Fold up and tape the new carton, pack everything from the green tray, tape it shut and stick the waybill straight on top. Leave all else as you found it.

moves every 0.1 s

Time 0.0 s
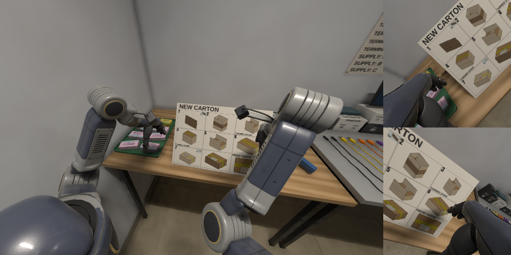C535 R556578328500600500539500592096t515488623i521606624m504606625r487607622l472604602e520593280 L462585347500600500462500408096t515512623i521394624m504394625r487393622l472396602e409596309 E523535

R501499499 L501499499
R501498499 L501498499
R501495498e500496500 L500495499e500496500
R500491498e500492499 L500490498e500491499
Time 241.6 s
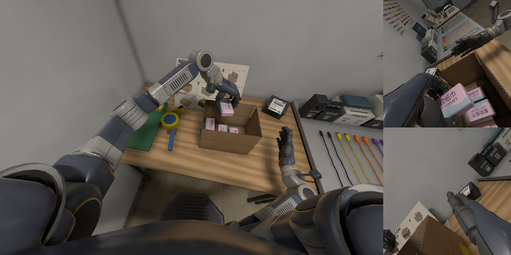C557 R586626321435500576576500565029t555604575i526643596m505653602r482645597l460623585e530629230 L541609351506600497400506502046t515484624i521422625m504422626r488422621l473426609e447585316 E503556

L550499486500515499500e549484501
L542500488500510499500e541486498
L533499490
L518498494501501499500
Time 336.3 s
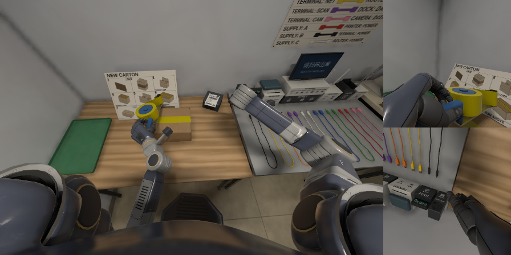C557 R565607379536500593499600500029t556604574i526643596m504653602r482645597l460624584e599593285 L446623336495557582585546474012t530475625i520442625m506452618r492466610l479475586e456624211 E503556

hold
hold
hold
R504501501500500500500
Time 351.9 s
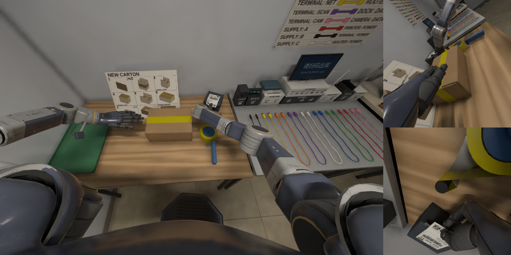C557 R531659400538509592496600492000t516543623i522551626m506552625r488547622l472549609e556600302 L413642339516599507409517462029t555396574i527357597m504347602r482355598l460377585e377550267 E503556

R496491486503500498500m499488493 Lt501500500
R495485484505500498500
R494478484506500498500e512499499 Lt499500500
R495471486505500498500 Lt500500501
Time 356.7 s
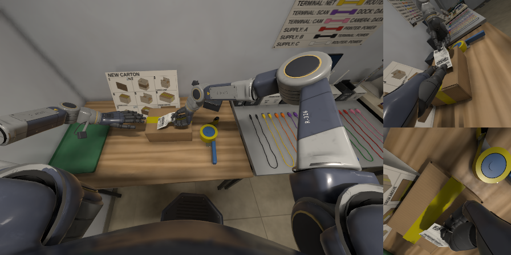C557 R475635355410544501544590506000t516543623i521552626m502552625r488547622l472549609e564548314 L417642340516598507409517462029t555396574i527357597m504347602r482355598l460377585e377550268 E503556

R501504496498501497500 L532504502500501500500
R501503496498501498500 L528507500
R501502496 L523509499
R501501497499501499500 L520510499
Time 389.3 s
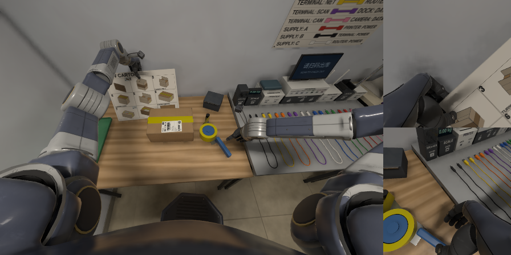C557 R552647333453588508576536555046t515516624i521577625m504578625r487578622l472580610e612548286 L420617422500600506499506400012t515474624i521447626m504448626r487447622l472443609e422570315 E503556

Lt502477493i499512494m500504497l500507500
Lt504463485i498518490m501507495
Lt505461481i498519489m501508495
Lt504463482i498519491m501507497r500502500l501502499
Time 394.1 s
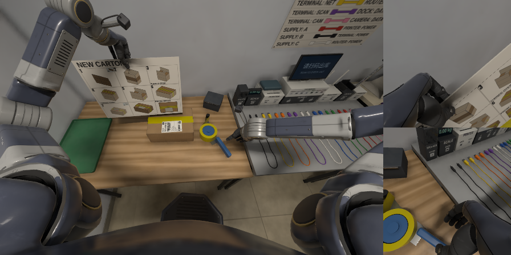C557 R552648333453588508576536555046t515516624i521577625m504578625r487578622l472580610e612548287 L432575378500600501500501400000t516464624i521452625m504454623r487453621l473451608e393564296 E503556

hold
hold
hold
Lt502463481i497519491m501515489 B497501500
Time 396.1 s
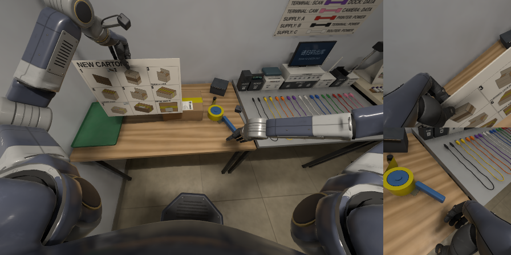C557 R552648333453588508576536555046t515516624i521577625m504578625r487578622l472580610e612548287 L432575377500600500500500400000t516465624i522453625m505454623r487453621l473451608e393564296 E503556

hold
hold
hold
L504500495i497516492m501516488
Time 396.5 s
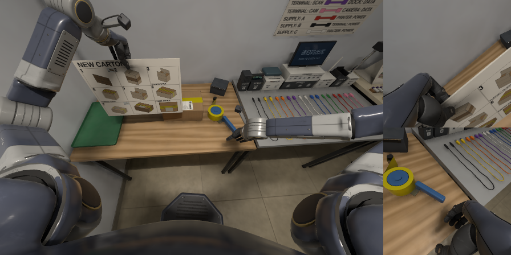C557 R552648333453588508576536555046t515516624i521577625m504578625r487578622l472580610e612548286 L433575377500600500500500400000t516465624i522453625m505454623r487453621l473451608e393564296 E503556

L508501488
L513502479500501501500
L518503472
L520506469500501500500t502464481i498519491m501517488
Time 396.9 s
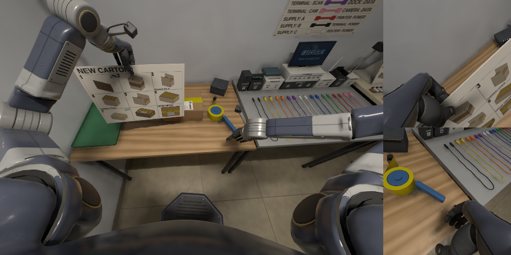C557 R552648333453588508576536555046t515516624i521577625m504578625r487578622l472580610e612548287 L439577368500600500499500400000t516464624i521451625m505454623r487453621l473451608e392567294 E503556

L521509468500502499500e497510494
L521511469e496507494
L520512470500502500500e497508495
L520515471
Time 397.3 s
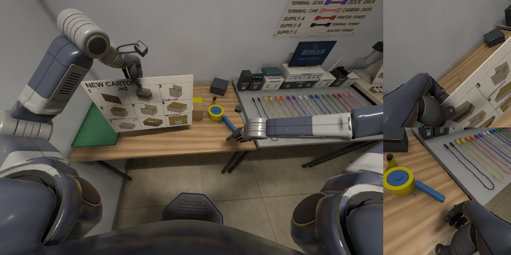C557 R552648333453588508576536555046t515516624i521577625m504578625r487578622l472580610e612548287 L448583355500600501496501400000t516464624i520452625m505454623r487453621l473451608e390571291 E503556

L519518472499501500500
L518521475499501500500
L516523477500502500500
L514525480
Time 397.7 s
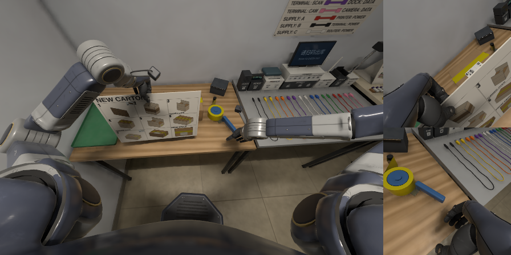C557 R552648333453588508576536555046t515516624i521577625m504578625r487578622l472580610e612548287 L456593345500600500494500400000t516464624i520452625m505454623r487453621l473451608e391578290 E503556

L512526482
L509525486e501514493
L506523490t501464481i498518492m502517487e500512493
L504519493e500511493
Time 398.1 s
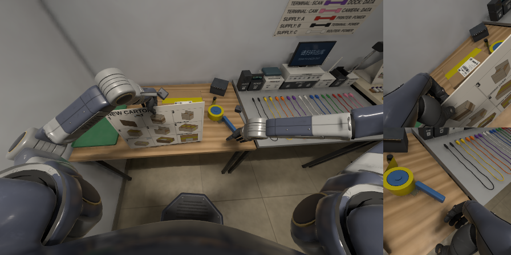C557 R552648333453588508576536555046t515516624i521577625m504578625r487578622l472580610e612548287 L460605340500600500494500400000t516464624i521452625m504454623r487453621l473451608e391585287 E503556

L502516496e501508495
L501511498
L500508499i497515492
L500505503
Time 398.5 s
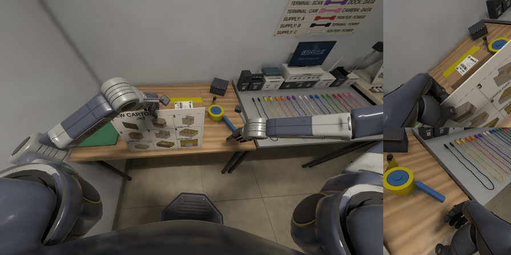C557 R552648333453588508576536555046t515516624i521577625m504578625r487578622l472580610e612548287 L460609340500600501494501400000t516464624i522452625m504454623r487453621l473451608e391588284 E503556

L500505507
L499506515498500501500
L498508522497500500500
L498511527497500500500
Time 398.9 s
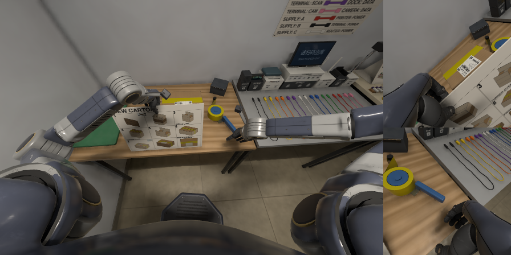C557 R552648334453588508576536555046t515516624i521577625m504578625r487578622l472580610e611548287 L459611348500600498494498400000t516464623i522451625m504453623r487453621l473451608e392588287 E503556

L498512529497500500500
L499515529497500500500i497518492m502519486r502505498e508498511
L500516527497500500500e508498511
L500515522497500500500e509500510
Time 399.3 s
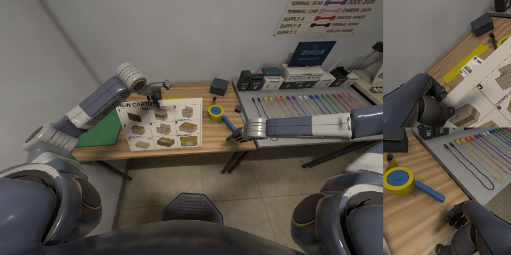C557 R552648334453588508576536555046t515516624i521577625m504578625r487578622l472580610e612548287 L458616361501600492494492401000t515465624i522449626m504454623r488454621l472450608e396586292 E503556

L501514516i497522490e507503506
L501510508501501500500
hold
hold
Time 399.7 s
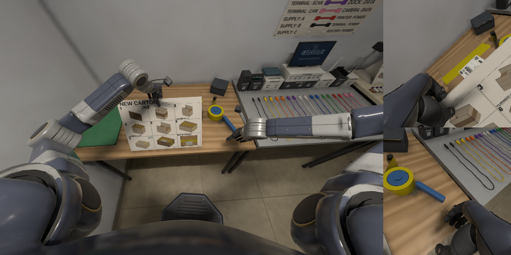C557 R552648333453588508576536555046t515516624i521577625m504578625r487578622l472580610e612548287 L458618365501599489494489401000t515465624i521449626m504454623r488455621l472450608e398586295 E503556

hold
Re504505497
Re508517492
Re512525487
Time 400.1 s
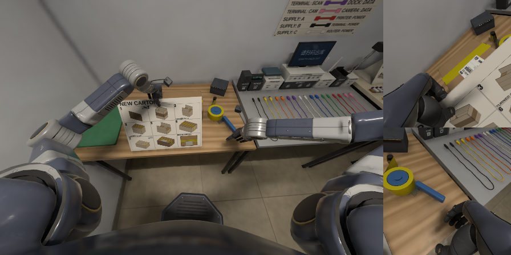C557 R552648333453588508576536555046t515516624i521577625m504578625r487578622l472580610e613551285 L458618365501599489494489401000t515465624i521449626m504454623r488455621l472450608e398586295 E503556

Re512528486
Re510526486 L502505498t501469486i499517492m501514490r500502499
R501498499e506517490 L501504498t500487496i500507497m500506496r500501500
R502496498 L501502498t500501500i500499500m500499500r500499500l500499500
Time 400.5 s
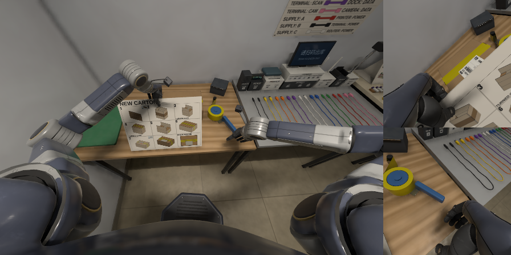C557 R552647333453588508576536555046t515516624i521577625m504578625r487578622l472580610e617561280 L458618365501599490494490401000t515465624i520450625m503453623r488454622l472450608e398586295 E503556

R503492496 L500499500t500503500i501497501m500499500r500498500l500498500
R505489495 L500495501t500504500i500496501m501498500r500496500l499498500
R506487494 L500486502t500504500i500496500m501496500r500496500l500495500
R506486494 L500478503t500509500i500487500m500485501r500485500l499488501
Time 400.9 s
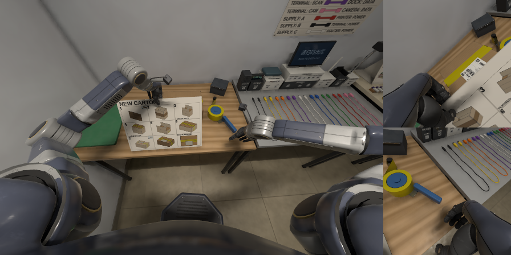C557 R554642331453588508576536555046t515516624i521577625m504578625r487578622l472580610e619558276 L458614365500600491493491401008t515470624i521445626m504449624r488450621l472446608e398585295 E503556

R506486494 L499472502t500516500i500480499m501475500r500472502l500478501
R506486494 L498469499t500517501i500478500m501468500r500472500l500477501e500481508
R506488494 L496468492t500510500i500484499m501481500r500482499e496481504
R504489495 L493468485t500503500i500492500m500493501l501490500
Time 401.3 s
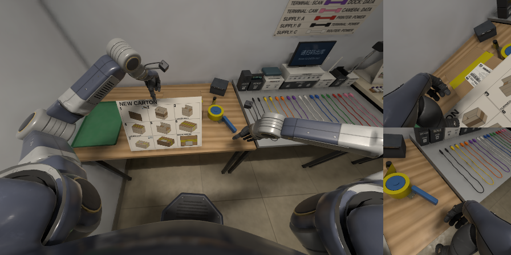C557 R557637329453588508576536555046t515516624i521577625m504578625r487578622l472580610e621553272 L457600364500600492493492401051t515487624i521422625m505418624r488421622l472422610e397577297 E503556

R504489495 L490471478
R504490495 L489476473m499502501
R503493496 L489482472
R502495498 L490488474
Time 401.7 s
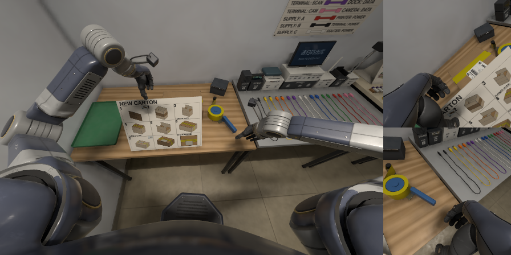C557 R559633328453588508576536555046t515516624i521577625m504578625r487578622l472580610e622549269 L452591353500600492494492401051t515486624i521420626m504421625r488420621l472418610e393574294 E503556

L494494483
R500499499
hold
hold
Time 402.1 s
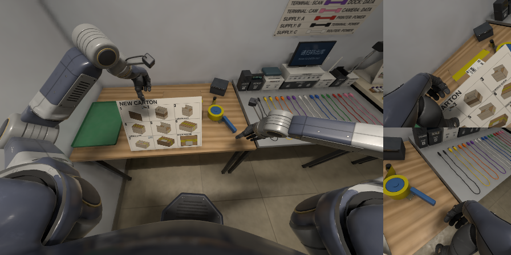C557 R559633328453588508576536555046t515516624i521577625m504578625r487578622l472580610e622549268 L451590350501600492493492401051t515486624i521420626m504421625r488420621l472418610e391574292 E503556

hold
hold
hold
hold
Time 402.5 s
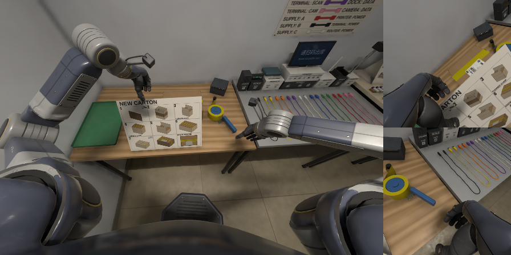C557 R559633328453588508576536555046t515516624i521577625m504578625r487578622l472580610e622549268 L451590350500600492493492401051t515486624i521420626m504421625r488420621l472418610e391574292 E503556

hold
hold
hold
hold
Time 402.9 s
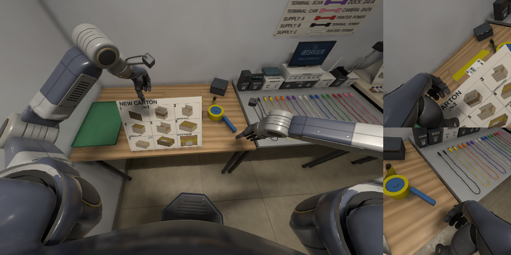C557 R559633328453588508576536555046t515516624i521577625m504578625r487578622l472580610e622549268 L451590350500600492493492401051t515486624i521420626m504421625r488420621l472418610e391574292 E503556

done
